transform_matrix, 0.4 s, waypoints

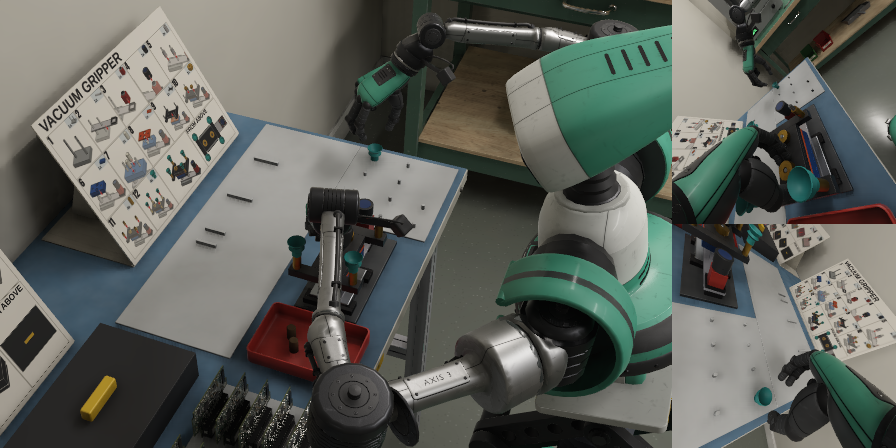R 506 -355 70, 7 -8 -99, 70 71 0, 44, tips 15 18 124, 23 77 125, 6 76 125, -10 40 66, -21 39 59. L 437 46 106, 15 4 -99, -24 97 1, 28, tips 16 -26 124, 24 -69 125, 6 -70 125, -10 -40 63, -21 -40 57. Base. Camera 28 1088 1169, 27 -70 -66, -93 -37 0
right matrix: -0.707 0.703 0.074 0.506 0.698 0.711 -0.079 -0.355 -0.108 -0.005 -0.994 0.070; gripper: 0.044; thumb: 0.015 0.018 0.124; index: 0.023 0.077 0.125; middle: 0.006 0.076 0.125; ring: -0.010 0.040 0.066; little: -0.021 0.039 0.059
left matrix: -0.960 -0.237 0.149 0.437 -0.233 0.972 0.043 0.046 -0.155 0.006 -0.988 0.106; gripper: 0.028; thumb: 0.016 -0.026 0.124; index: 0.024 -0.069 0.125; middle: 0.006 -0.070 0.125; ring: -0.010 -0.040 0.063; little: -0.021 -0.040 0.057
base: 0.000 0.000 0.000

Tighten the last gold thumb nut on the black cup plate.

right matrix: -0.707 0.703 0.074 0.506 0.698 0.711 -0.080 -0.355 -0.109 -0.005 -0.994 0.070; middle: 0.007 0.076 0.125; little: -0.022 0.039 0.059
left matrix: -0.892 -0.426 0.149 0.437 -0.420 0.905 0.068 0.045 -0.163 -0.002 -0.987 0.107; gripper: 0.019; thumb: 0.015 -0.030 0.124; index: 0.024 -0.065 0.125; middle: 0.006 -0.065 0.124; ring: -0.010 -0.040 0.066; little: -0.021 -0.039 0.060
